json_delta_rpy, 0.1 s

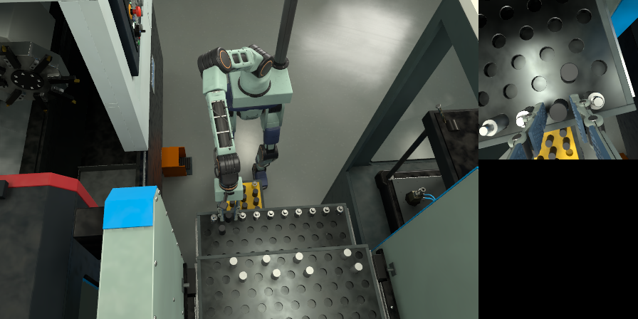R 643 -192 319, 26 -1 -97, -5 -100 0, 38. Base. Camera 1144 -276 1723, -46 10 -88, 13 99 4

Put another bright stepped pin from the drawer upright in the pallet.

{"arm": {"position": {"x": 0.2, "y": 0.1, "z": 9.8}}}
